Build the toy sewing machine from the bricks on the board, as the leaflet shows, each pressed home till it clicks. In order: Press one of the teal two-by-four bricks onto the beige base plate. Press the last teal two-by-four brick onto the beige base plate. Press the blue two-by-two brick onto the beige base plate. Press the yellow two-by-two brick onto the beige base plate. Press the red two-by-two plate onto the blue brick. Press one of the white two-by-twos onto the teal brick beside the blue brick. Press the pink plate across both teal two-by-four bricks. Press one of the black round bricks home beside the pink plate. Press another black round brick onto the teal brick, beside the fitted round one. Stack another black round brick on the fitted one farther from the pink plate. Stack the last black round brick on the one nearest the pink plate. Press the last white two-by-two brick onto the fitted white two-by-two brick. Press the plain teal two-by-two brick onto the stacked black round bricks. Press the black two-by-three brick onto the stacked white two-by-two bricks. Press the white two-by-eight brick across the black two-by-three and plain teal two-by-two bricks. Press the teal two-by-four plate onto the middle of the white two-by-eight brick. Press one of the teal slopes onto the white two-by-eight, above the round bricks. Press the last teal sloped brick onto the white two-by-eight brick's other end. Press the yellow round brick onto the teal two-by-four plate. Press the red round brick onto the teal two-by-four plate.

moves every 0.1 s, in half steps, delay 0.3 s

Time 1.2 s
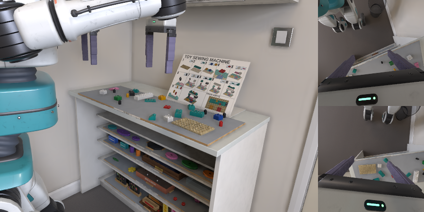C518 R501533460502600499448501585128e504482388 L424537512499600501449499586128e352466530

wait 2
L500500504500498500500
L499500509501496498500
L496500514499494497500e487504499
L496500518498492496500
L494500525498490496500e478510498
L492502528498488496500e475510494
L491502530499486494500e472514496
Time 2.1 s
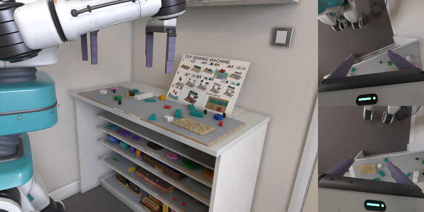C518 R501533460502600499448501585128e504482388 L424537515501600501446500584128e350467530

L490504534499486494500e471518498
L488508538497484493500e469522497
L487510536495484492500e468526499
L487512536495484492500e469530500
L488518535493484493500e472534499
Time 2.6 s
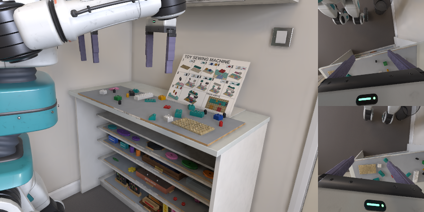C518 R501533460502600500448501585128e504482388 L421538523506600498436505576128e343471530

L490524531491484492500e474540500
L493528531491486492500
L496532526490488494500
L499538521490490494500e492544505
L505540515492492495500e495552508
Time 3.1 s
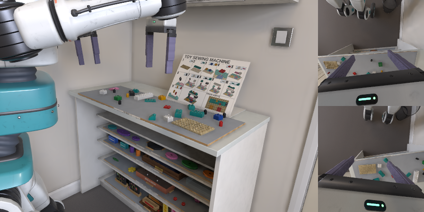C518 R501533460502600500448501585128e504482388 L418543532515598492426517565128e334481530

L511542509490494496500e504554512
L517544506490496496500e510550514
L523548500490500496500
L528544496492504497500
L529546492493506500500e530544516
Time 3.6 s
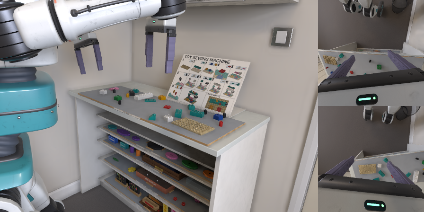C518 R501533460502600499448501585128e504483388 L420555537522596483422528556128e332498532

Re499496497 L532542490494506501500e534534517
L535540489499508502500
L540536489501512503500e547520520
L537534490502512504500e545506519
L532530494507512504500e544502516
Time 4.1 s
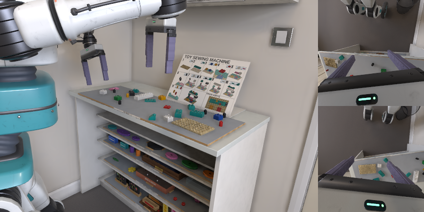C518 R501533460502600500448501585128e504482388 L427566536522595476425532557128e338506536

L528526496508512505500e545500514
L526522500507512507500e544492513
L525518506510512506500e543488510
L521512511513510506500e541486509
L516510512514508509500e535482508
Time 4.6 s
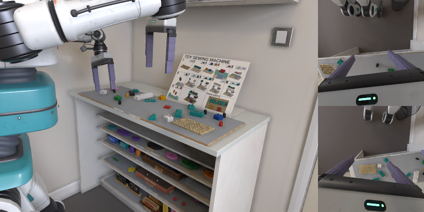C518 R501533460502600499448501585128e504482388 L437574534514596478431526568128e351509540

L514506516515508507500e533480507
Re500496500 L510504518513508506500e528478504
L506502520513508506500e525478502
L506500520513506506500
L504498519511504505500e519482500
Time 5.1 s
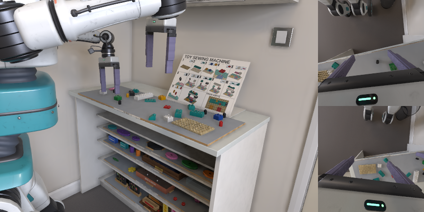C518 R501533460502600499448501585128e504482388 L442577537506599489436512576128e363505543

L504498517510504504500
L502496515508502503500e510484499
L500498512505502503500
L501498506503502502500
L501498503
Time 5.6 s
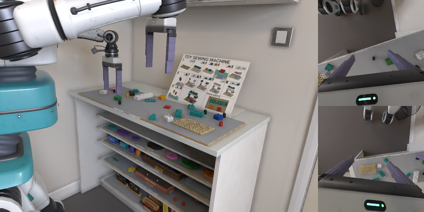C518 R501533460502600499448501585128e504482388 L443577542501600499440501580128e368500543

hold
hold
R500500500500500500460
R497504501500504500460
R493508503500508500460
R488514504500512500500
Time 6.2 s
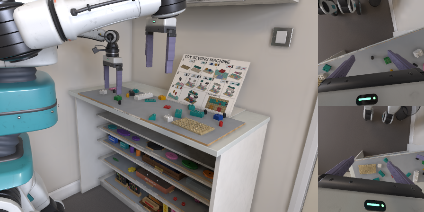C518 R501533460502600499448501585128e504482388 L443577544499600501441499580128e369499543

R485518505500518500460
R481522507500524500460
R478524509500530500462
R476526508500532500500
R476526508500534500500
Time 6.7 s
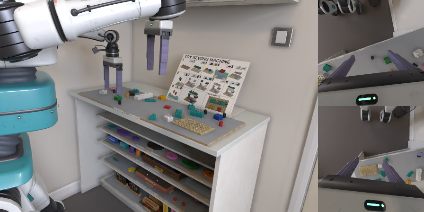C518 R499535461502600499457501590088e504483389 L443577544499600501441499580128e369499543

R478526509500536500500
R479524511502536501500
R482522510502536501500
R481522507500536500500
R481522507500534500500
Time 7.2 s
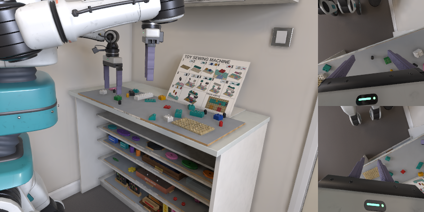C518 R492543463502600498487502599050e503485392 L443577544499600501441499580128e369499543

R484522507500534500500
R484522507500536500500
R483522508500536500500
R483520508500536500500
R481520507502536501500
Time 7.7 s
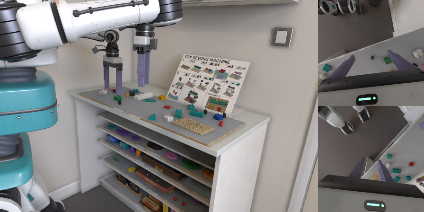C518 R486549466501600498521501598050e503486394 L443577544499600501441499580128e369499543

R481520507502536501500
R483520508500536500500
R483520508500534500500
R483520508500534500500
R482522505500536500500
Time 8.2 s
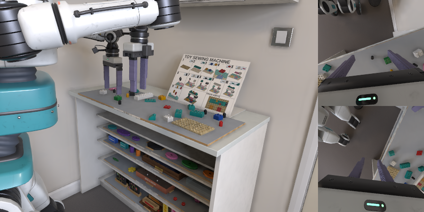C518 R481555469500600498554501584050e502488397 L443577544499600501441499580128e369499543

R482522505500536500500
R482522505500536500500
R481520507500536500500
R482520510500534500500
R482520510500534500500
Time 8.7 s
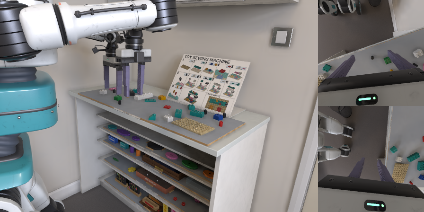C518 R476561471500600498579501561050e500490400 L443577544499600501441499580128e369499543

R481522507502536501500
R481522507503536499500
R480522509500536500500
R479524511500536500500
R478528509500534500500
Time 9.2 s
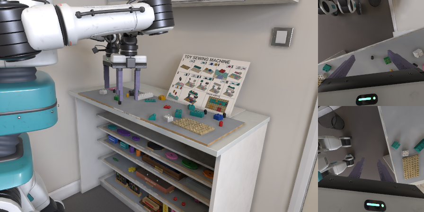C518 R471567474499600498595502530050e499492404 L443577544499600501441499580128e369499543

R476526508500530500500
R480522509500526500500
R484520507500520500500
R488516504500514500500
R491510504500510500500
